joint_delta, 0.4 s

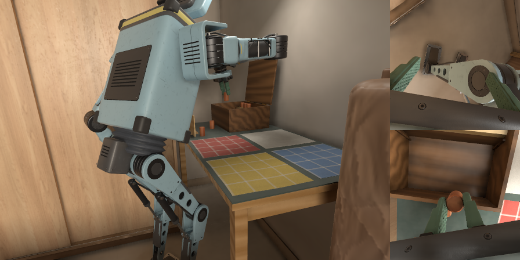R joints 118 24 -89 118 -101 96 -72, 439 -67 985, 26 -7 -96, -26 -96 0, 26. L joints -17 13 -3 83 -120 34 -28, 93 234 463, 24 -43 -87, 9 -88 46, 110. Torso joints 425. Base. Camera -558 -711 1073, 72 65 -24, 66 -75 -6

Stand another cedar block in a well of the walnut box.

R498538489368487486449490 L500500500500500500500500 B500500500
